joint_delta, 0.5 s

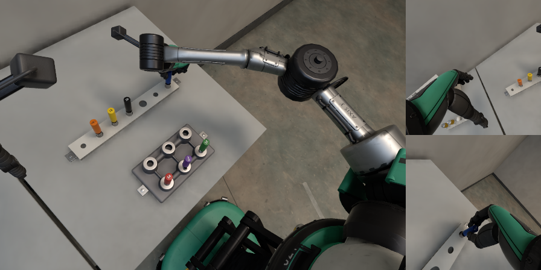R joints 98 21 -98 63 -119 103 -62, 629 -202 80, 0 -2 -100, 21 -98 2, 9, tips 16 36 123, 24 59 125, 6 61 125, -10 41 57, -21 40 52. L joints 87 35 -39 90 51 -105 33, 587 201 316, 0 0 -100, -100 0 0, 96, tips 15 12 123, 21 -106 124, 4 -106 125, -13 -107 122, -28 -104 102. Torso joints 240. Camera 344 137 664, 12 -41 -90, -73 -65 20

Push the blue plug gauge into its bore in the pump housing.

R501498501498501501499491t500515495i498493497m500491496r499501499l500500499
